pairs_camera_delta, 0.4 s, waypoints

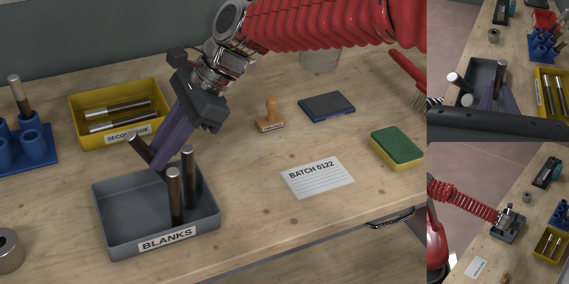R -102 27 801, -55 73 41, -35 -65 67, 21. Camera 672, 0 -72 -69

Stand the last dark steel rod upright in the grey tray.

position x=+13 y=-1 z=+6 rotation rx=-6.5 ry=-11.3 rz=+11.2 grip=-21
